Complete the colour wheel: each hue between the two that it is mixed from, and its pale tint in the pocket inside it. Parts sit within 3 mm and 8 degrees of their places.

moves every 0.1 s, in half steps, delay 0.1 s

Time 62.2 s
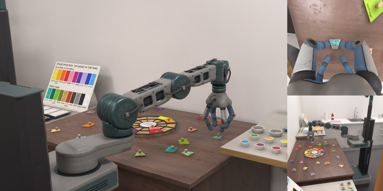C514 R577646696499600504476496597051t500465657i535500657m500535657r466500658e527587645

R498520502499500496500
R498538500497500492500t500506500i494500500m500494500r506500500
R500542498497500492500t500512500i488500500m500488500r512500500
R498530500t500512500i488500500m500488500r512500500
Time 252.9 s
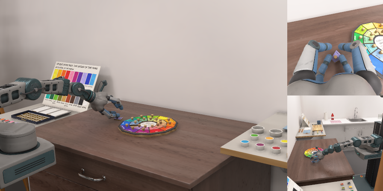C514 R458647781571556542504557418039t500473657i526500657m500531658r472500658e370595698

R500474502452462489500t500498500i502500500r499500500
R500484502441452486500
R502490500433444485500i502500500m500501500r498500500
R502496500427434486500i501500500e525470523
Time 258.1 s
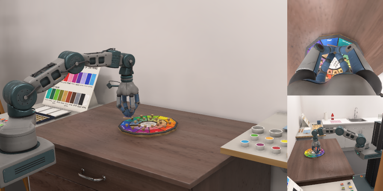C514 R477643751500600500594500535007t500487657i512500657m500513657r486500657e418570709

R535504447500600500500e515504476
R526506458500588500500e514506482
R518510471500566500500
R511514480500542500500
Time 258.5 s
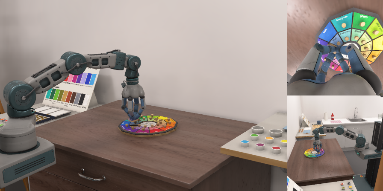C514 R483645740500600500595500468007t500487657i512500657m500513657r486500657e421571704

R505508491500520500500
hold
R500502500t500506497i493500496m499490494r510500495
R500502500500500500500m499490494
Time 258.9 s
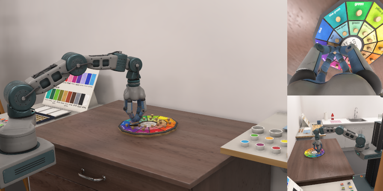C514 R484646739500600500589500455007t500487657i512500657m500513657r486500657e422571703

R500500500m499489494
Rm499489494
R500504500
R500514498m499489495
R498522498500502500500i493500497m499489495
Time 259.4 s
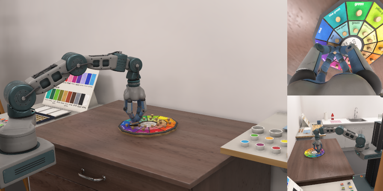C514 R484646739500600500589500455008t500487657i513500657m500513657r486500657e422571703

R498522498m499489495
R498516500m499489494
R500510500m499489494
R500508500t500503498i496500498m499494497r505500497
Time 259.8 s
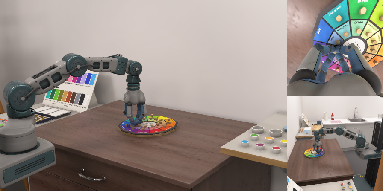C514 R484651738500600500589500454008t500487657i513500657m500513657r486500657e422573703

R500508500t500499500i500500499m500500501r499500500
Rt500498500i502500500m500502500r497500500
R500500500t500496500i504500500m500504500r496500500
R498490500t500491500i511500500m500511500r491500500
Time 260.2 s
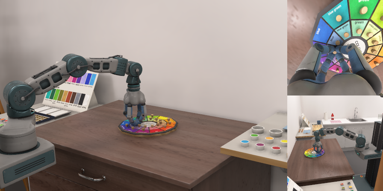C514 R484651738500600500589500454010t500485657i514500657m500514657r484500657e422573703

R498474500t500491500i511500500m500512500
R490460499t500490501i512500500m500512500r490500501
R474454500t500488500i513500500m500513500r488500500
R447448499m500509500r490500500e448468491
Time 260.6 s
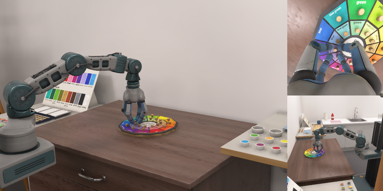C514 R483647738500600500589500454032t500475657i525500657m500525657r475500657e421571703

R423438499t500494500i506500500e427458486
R411432500e421452485
R415434502
R434446503
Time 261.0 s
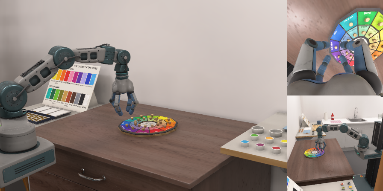C514 R469635738500600501589500454050t500466657i534500657m500534657r466500657e408562700

R456462502
R476478501
R490490501
hold
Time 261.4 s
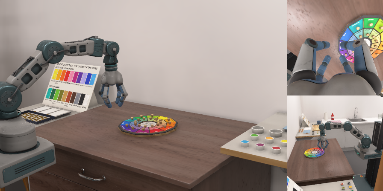C514 R459626739500600500589500454050t500466657i535500657m500534657r466500657e399556698

hold
hold
hold
hold
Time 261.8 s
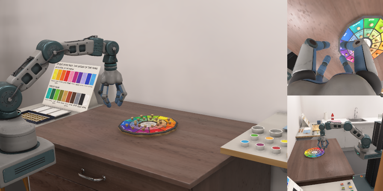C514 R458626739500600500589500454050t500466657i535500657m500534657r466500657e399556698

hold
hold
hold
hold
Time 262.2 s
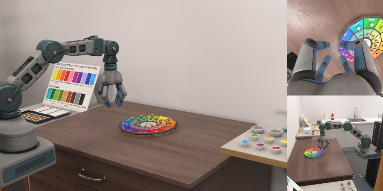C514 R458626739500600500589500454050t500466657i535500657m500534657r466500657e399556698

done
